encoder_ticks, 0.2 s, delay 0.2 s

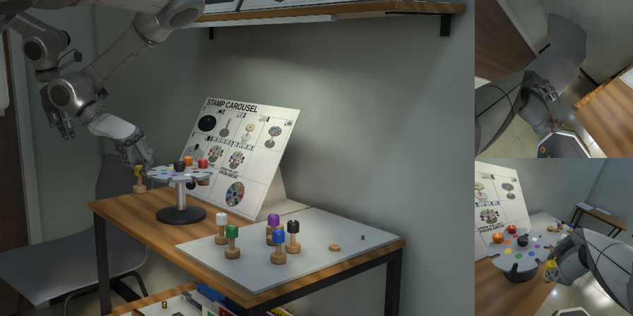R joints 95 2 -105 99 -108 99 13, 432 48 947, 32 8 -94, 37 -93 5, 16, tips 16 35 134, 26 68 136, 7 67 135, -11 47 60. L joints 67 99 -93 131 -112 59 -43, 392 375 1000, 9 -50 -86, -20 -86 47, 49, tips 13 -18 134, 26 -84 136, 7 -84 136, -11 -43 72. Torso joints 828. Base. Camera -112 -1048 1238, 59 77 -22, 79 -61 -1
3130,2075,849,3170,819,3176,2197,16,16,35,134,26,68,136,7,67,135,-11,47,60,2813,3180,995,3533,774,2716,1561,49,13,-18,134,26,-84,136,7,-84,136,-11,-43,72,828,0,0,2048

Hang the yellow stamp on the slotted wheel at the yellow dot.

3069,2002,956,2974,718,3235,2013,2,16,48,130,25,61,134,7,61,133,-11,46,60,2813,3178,995,3533,774,2716,1562,49,13,-19,134,26,-84,135,7,-84,136,-11,-44,72,829,0,0,2048
